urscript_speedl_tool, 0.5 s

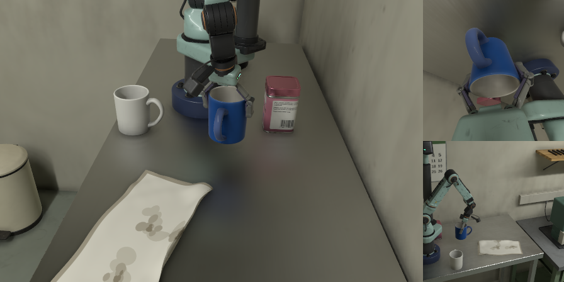R 42 353 679, 13 95 28, -91 0 41, 78. Camera 470, 1 54 84, 100 -2 0

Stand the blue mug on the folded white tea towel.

speedl(in_tool([0.239, 0.044, -0.082, 0.08, 0.00, 0.22]), a=5)
rq_move(84)
